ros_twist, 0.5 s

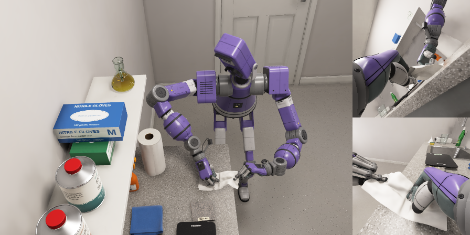R 551 -153 10, 11 54 -83, 99 -2 11, 0, tips 21 44 80, 18 41 122, 6 44 74, -10 41 67. L 560 -61 39, 40 -79 -47, -1 51 -86, 0, tips 15 -39 125, 16 -53 126, 6 -45 62, -10 -43 55. Camera 1507 -228 1342, -73 -7 -68, -3 100 -7

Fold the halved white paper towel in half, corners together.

right_twist: {linear: {x: 0.000, y: 0.000, z: 0.000}, angular: {x: 0.00, y: 0.00, z: 0.00}}
right_gripper: {position: 0.000}
right_thumb: {thumb_x: 0.000, thumb_y: 0.000, thumb_z: 0.000}
right_index: {index_x: -0.002, index_y: 0.011, index_z: 0.003}
right_middle: {middle_x: 0.000, middle_y: 0.000, middle_z: 0.000}
right_ring: {ring_x: 0.000, ring_y: 0.000, ring_z: 0.000}
left_twist: {linear: {x: -0.007, y: -0.055, z: 0.064}, angular: {x: 0.65, y: -0.07, z: 0.00}}
left_gripper: {position: 0.000}
left_thumb: {thumb_x: 0.000, thumb_y: 0.000, thumb_z: 0.000}
left_index: {index_x: 0.000, index_y: 0.000, index_z: 0.000}
left_middle: {middle_x: 0.000, middle_y: 0.000, middle_z: 0.000}
left_ring: {ring_x: 0.000, ring_y: 0.000, ring_z: 0.000}
